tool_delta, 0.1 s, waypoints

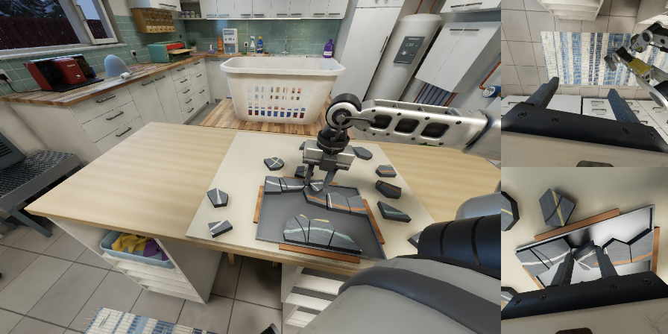R 193 345 346, -1 100 0, 97 1 -26, 41. L -420 296 -35, 0 100 1, 93 0 -36, 92. Base. Head -29 40. Camera 410, 0 64 77, 100 0 0

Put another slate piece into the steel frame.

R526543503499501535489 L499500501499499501500 B500500500 E503500
